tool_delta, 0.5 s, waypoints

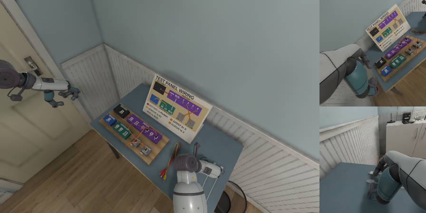R 336 872 253, 41 79 47, 78 -3 -63, 12, tips 24 35 133, 26 81 135, 9 54 93. L -433 575 455, 0 100 0, -77 0 -64, 17, tips 24 -32 134, 25 -85 135, 9 -54 93. Base. Camera 910, 3 80 61, 100 -3 0

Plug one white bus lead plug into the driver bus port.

R493500508499501500499t500500500i500500500m500500499 L501500500500500500499t500500500i500500500m500500500 B500500500
